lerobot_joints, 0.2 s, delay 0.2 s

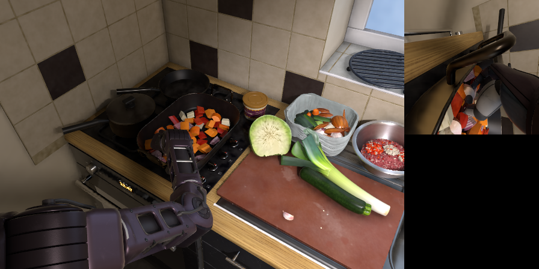R joints 29 36 -22 67 58 -43 -70, 604 -313 965, 43 -32 -84, 59 81 -1, 7, tips 15 25 90, 15 51 91, 5 36 59, -8 34 53, -18 33 48. Torso joints 854. Camera -164 -332 1741, 72 -9 -68, -16 -99 -4
{"j1.pos": 29.2, "j2.pos": 35.8, "j3.pos": -22.0, "j4.pos": 67.2, "j5.pos": 57.6, "j6.pos": -42.8, "j7.pos": -69.9, "grip.pos": 8, "thumb_x.pos": 14.6, "thumb_y.pos": 24.8, "thumb_z.pos": 90.3, "index_x.pos": 15.0, "index_y.pos": 51.4, "index_z.pos": 91.1, "middle_x.pos": 5.4, "middle_y.pos": 36.4, "middle_z.pos": 59.2, "ring_x.pos": -8.3, "ring_y.pos": 33.6, "ring_z.pos": 53.3, "little_x.pos": -18.1, "little_y.pos": 32.9, "little_z.pos": 48.0, "t1.pos": 854.5}

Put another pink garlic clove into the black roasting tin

{"j1.pos": 29.1, "j2.pos": 36.1, "j3.pos": -21.9, "j4.pos": 67.6, "j5.pos": 57.5, "j6.pos": -43.0, "j7.pos": -69.6, "grip.pos": 17, "thumb_x.pos": 13.6, "thumb_y.pos": 17.7, "thumb_z.pos": 90.3, "index_x.pos": 13.9, "index_y.pos": 58.7, "index_z.pos": 90.9, "middle_x.pos": 5.4, "middle_y.pos": 36.4, "middle_z.pos": 59.1, "ring_x.pos": -8.3, "ring_y.pos": 33.7, "ring_z.pos": 53.9, "little_x.pos": -17.9, "little_y.pos": 32.9, "little_z.pos": 47.9, "t1.pos": 854.5}
